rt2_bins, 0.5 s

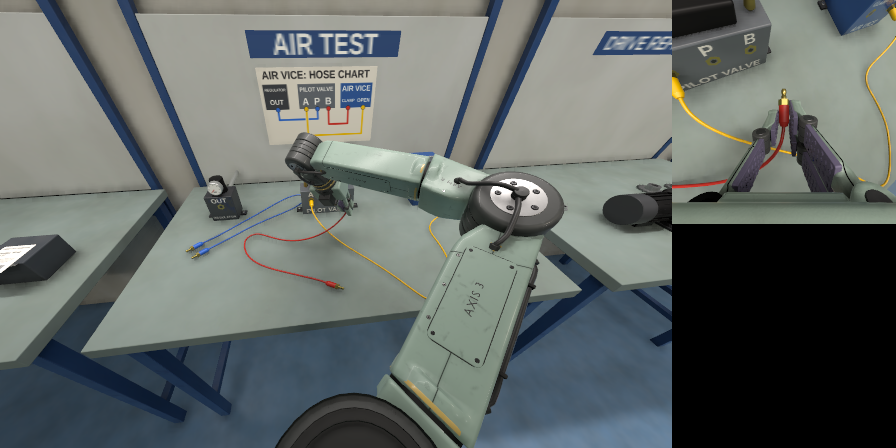R 788 97 114, 47 -29 -83, -16 -96 24, 13. Base. Head 11 40. Camera 239 17 511, 75 15 -64, 20 -98 0

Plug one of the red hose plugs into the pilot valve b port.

0 156 129 111 127 128 198 255 128 128 128 128 128
